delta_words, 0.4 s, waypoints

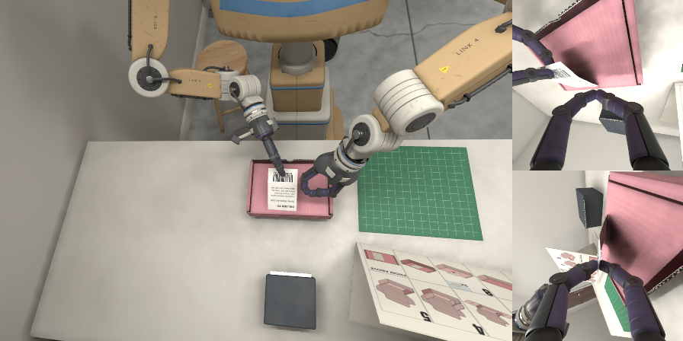R -30 649 232, 36 35 -86, 3 92 39, 0, tips 0 -6 145, 0 6 146. L 41 639 169, -43 88 -19, 85 33 -41, 0, tips 0 3 145, 0 -7 146. Base. Camera 1573, -14 93 34, 99 15 0

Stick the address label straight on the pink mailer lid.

R right 1 down 7 away 5 tipaway 0 open 1t500507497i500491496 L left 31 down 9 near 4 tipaway 0t500471479i500542466 B500500500
